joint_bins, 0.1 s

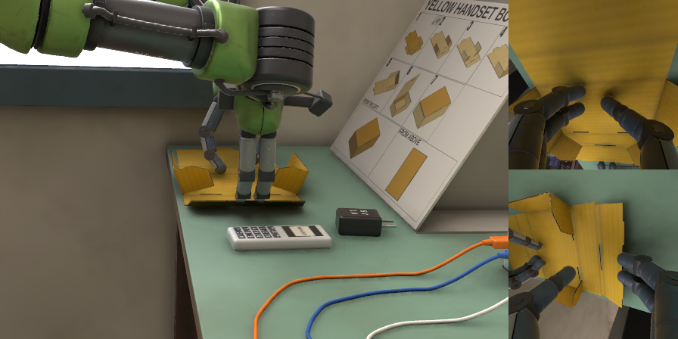R joints -14 -1 82 69 -73 86, 432 28 50, 1 47 -89, -2 -88 -47, 48, tips 0 -29 146, 12 36 148, -12 36 148. L joints 6 -8 93 29 -57 155, 433 178 21, -14 -25 -96, 96 -26 -8, 17, tips 0 17 146, 12 -17 147, -12 -17 147. Torso joints 743. Base. Camera 281 -893 293, 16 95 -25, 99 -16 4

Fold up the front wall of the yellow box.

124 129 129 128 131 131 69 128 128 128 128 127 128 128 126 128 128 128 128 128 128 128 61 128 128 128 128 128 128 128 128 128 128 128 128 128
